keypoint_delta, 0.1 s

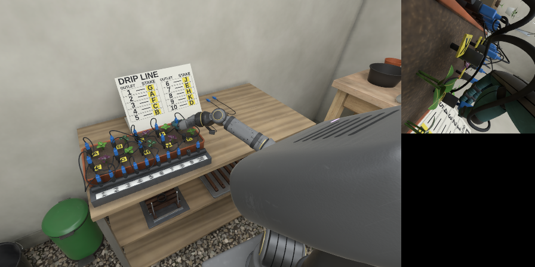R -107 574 789, -57 36 73, -79 0 -61, 6, tips 8 29 104, 17 47 106, 5 48 106. Base. Camera 1544, 0 63 78, 100 0 0

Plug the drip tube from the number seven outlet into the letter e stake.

R500509501496502496506502504t509533484i498477488m500487494 B500500500
